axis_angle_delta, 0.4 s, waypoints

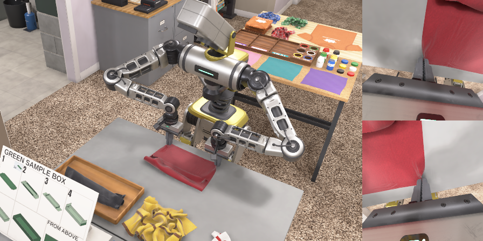R 234 -90 834, 0 -2 -100, 8 -100 2, 2. L 217 164 835, -16 -1 -99, 7 -100 0, 3. Base. Camera 1328 688 1952, -67 -44 -59, -58 81 5

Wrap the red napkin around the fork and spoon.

right position: 1.6 0.3 3.4; gripper: 0.0
left position: 1.7 0.1 3.2; rotation: -0.09 0.99 0.10 4.0; gripper: 0.0
base: 0.0 0.0 0.0
